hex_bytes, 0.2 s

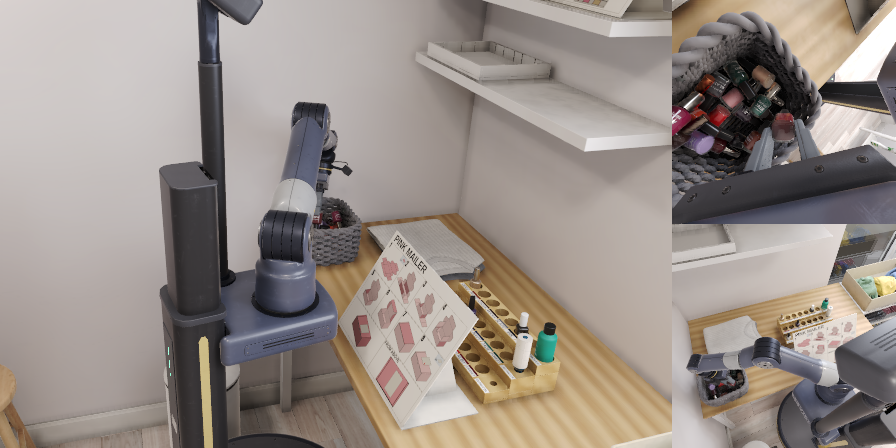R -20 882 1901, -7 90 -43, -7 -43 -90, 32. Base. Camera 1034, 2 44 90, 100 -4 0

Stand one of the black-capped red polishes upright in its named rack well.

85492069B81F7847AAC10800800800
